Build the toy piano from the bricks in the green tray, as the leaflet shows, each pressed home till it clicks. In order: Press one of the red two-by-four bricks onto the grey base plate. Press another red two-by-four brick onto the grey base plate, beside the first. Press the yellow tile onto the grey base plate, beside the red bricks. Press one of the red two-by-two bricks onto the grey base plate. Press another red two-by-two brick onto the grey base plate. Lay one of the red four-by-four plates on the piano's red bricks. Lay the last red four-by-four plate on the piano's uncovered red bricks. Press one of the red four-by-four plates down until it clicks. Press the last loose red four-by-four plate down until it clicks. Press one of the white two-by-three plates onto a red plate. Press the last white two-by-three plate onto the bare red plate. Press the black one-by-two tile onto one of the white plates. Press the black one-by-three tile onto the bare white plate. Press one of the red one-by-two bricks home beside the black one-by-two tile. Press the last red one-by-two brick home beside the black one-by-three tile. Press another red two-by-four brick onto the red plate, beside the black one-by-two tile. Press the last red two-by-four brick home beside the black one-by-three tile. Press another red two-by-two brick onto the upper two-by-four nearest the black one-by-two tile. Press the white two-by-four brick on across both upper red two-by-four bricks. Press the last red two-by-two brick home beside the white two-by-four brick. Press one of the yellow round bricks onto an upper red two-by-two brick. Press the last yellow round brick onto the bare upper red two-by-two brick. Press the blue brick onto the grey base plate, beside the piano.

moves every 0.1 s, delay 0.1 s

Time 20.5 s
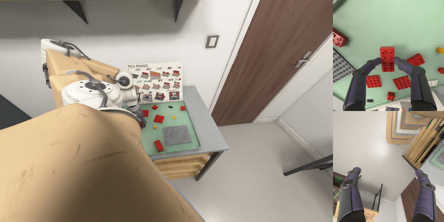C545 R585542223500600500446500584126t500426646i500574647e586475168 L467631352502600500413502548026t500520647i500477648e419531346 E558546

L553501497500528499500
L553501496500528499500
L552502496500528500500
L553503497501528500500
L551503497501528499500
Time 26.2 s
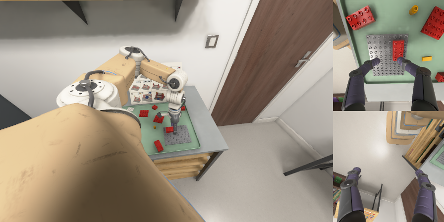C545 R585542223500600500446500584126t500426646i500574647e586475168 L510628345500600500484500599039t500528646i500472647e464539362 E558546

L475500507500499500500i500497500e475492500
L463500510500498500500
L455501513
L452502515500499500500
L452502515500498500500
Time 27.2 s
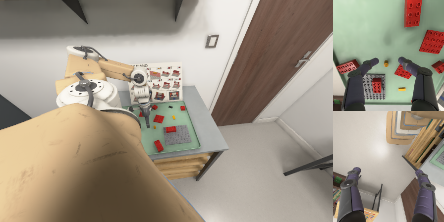C545 R585542223500600500446500584126t500426646i500574647e586475168 L466631360500600500480500598046t500531646i500469647e420534346 E558546

L453505515501498500500
L461504512
L471503508501499501500
L481503505500499501500
L488503503500499500500
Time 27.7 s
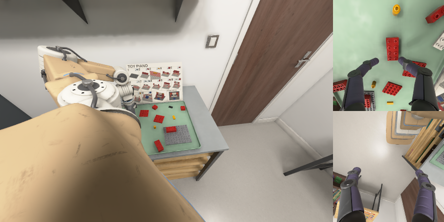C545 R585542223500600500446500584126t500426646i500574647e586475168 L445634367500600500477500597046t500531646i500469647e412532339 E558546

L494502500
L498500499
hold
hold
L500504499501499500500
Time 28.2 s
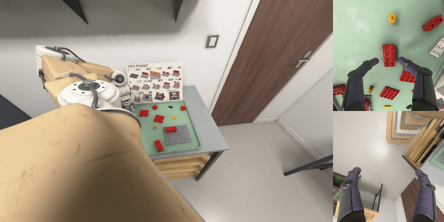C545 R585542223500600500446500584126t500426646i500574647e586475168 L444635367500600500476500597046t500531646i500469647e412532339 E558546

L500509499
L499510499
L499509499
L499506499
L500503498
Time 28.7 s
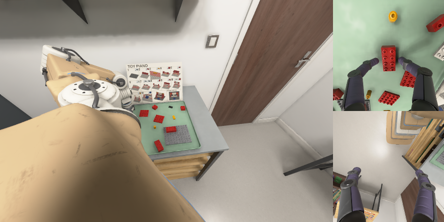C545 R585542223500600500446500584126t500426646i500574647e586475168 L443641367500600500475500597046t500531646i500469647e414533341 E558546

hold
hold
hold
Lt500495500i500505500
hold
Lt500495500i500505500
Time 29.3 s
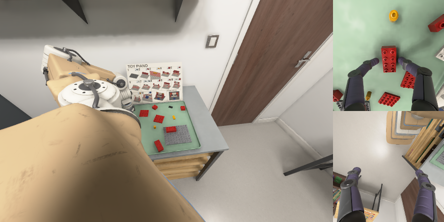C545 R585542223500600500446500584126t500426646i500574647e586475168 L443641367500600500475500597039t500528646i500472647e414533341 E558546

Lt500495500i500505500
Lt500495500i500505500
Lt500495500i500505500
Lt500494500i500505500
Lt500494500i500505500
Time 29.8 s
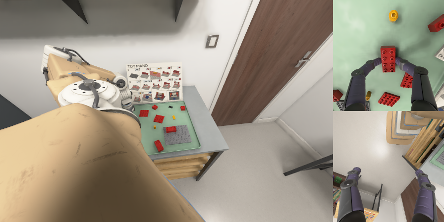C545 R585542223500600500446500584126t500426646i500574647e586475168 L443641367500600500475500597028t500522646i500478647e414533341 E558546

Lt500494500i500506500
L500498499t500493499
L500495499t500497499i500507499e499503499
L500491499t500495498i500505498e496502496
L499486499t500493497i500510496
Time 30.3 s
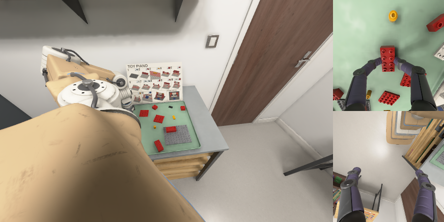C545 R585542223500600500446500584126t500426646i500574647e586475168 L444638367500600500475500597023t500519647i500480647e413534340 E558546

L499481498t500489496i500514495
L499483498t500488496i500516494
L500491499
hold
hold
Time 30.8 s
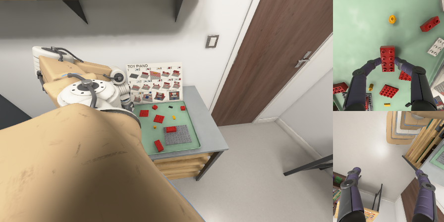C545 R585542223500600500446500584126t500426646i500574647e586475168 L444633367500600500475500597024t500519647i500478647e411532338 E558546

hold
L513498496
L529496493500501500500
L543493492
L552491491500502500500
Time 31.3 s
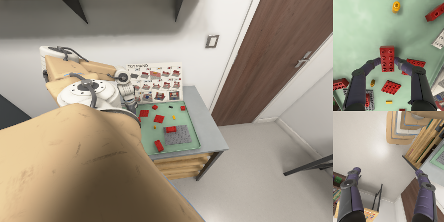C545 R585542223500600500446500584126t500426646i500574647e586475168 L455632366500600500476500597026t500519647i500477647e416533343 E558546

L555489490
L554488489499502500500
L554488490499502500500
L553488490499502500500
L554489489
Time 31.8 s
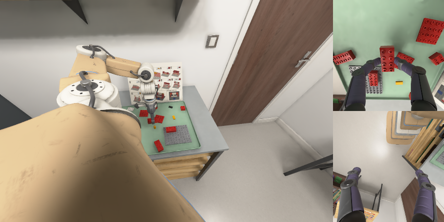C545 R585542223500600500446500584126t500426646i500574647e586475168 L484627361500600500480500598026t500519647i500477647e437536356 E558546

L555491490500502500500e554499517
L556493490500502500500e559497513
L555497489499502500500e559495508
L552507490e556500502
L549515491500502499500
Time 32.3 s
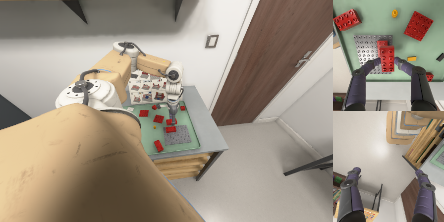C545 R585543223500600500446500584126t500426646i500574647e586475168 L514627356499600498483502598026t500519647i500477647e467536362 E558546

L532521493
L517522496500502500500
L506517498
L501511499
L499505499
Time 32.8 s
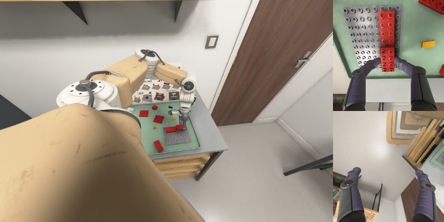C545 R585543223500600500446500584126t500426646i500574647e586475168 L524637355499600498485502599026t500519647i500477647e479541360 E558546

hold
hold
hold
L499499499501501499500
L497500499
L497500499501500499500
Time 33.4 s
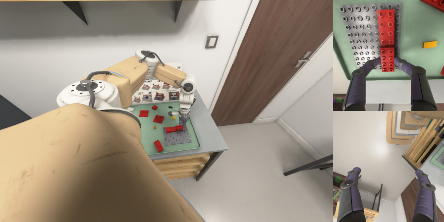C545 R585543223500600500446500584126t500426646i500574647e586475168 L524638355500600499486501599026t500519647i500477647e478542360 E558546

hold
L500500499
hold
L500501498
L499502498
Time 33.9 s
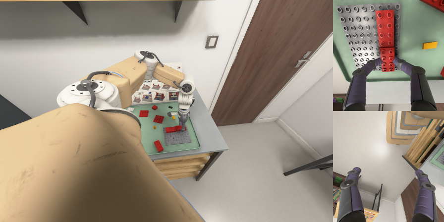C545 R585543223500600500446500584126t500426646i500574647e586476168 L523639355500600499486501599021t500517646i500480646e477542360 E558546

hold
hold
hold
L499499499
L500498499
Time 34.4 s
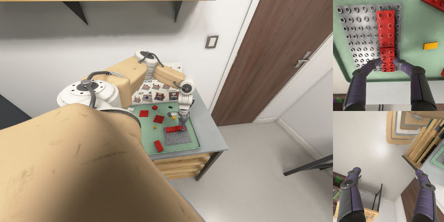C545 R585543223500600500446500584126t500426646i500574647e586476168 L523639355500600499486501599021t500517646i500480646e477542361 E558546

hold
L499499498499500499500
L499501498
L499503499
L499504499
